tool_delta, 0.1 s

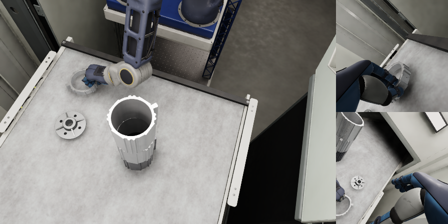R -240 389 501, 0 100 0, -32 0 -95, 81, tips 13 -10 103, 18 89 104, 3 90 105, -11 90 102. L -189 741 454, -25 97 8, 92 26 -31, 0, tips 14 -32 103, 18 -46 106, 2 -44 105, -10 -49 101. Camera 775, 6 90 42, 100 -7 0

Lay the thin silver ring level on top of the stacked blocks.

R500500500500500500500 L496497461500499497499t502471484i498522488m502511494r500501499
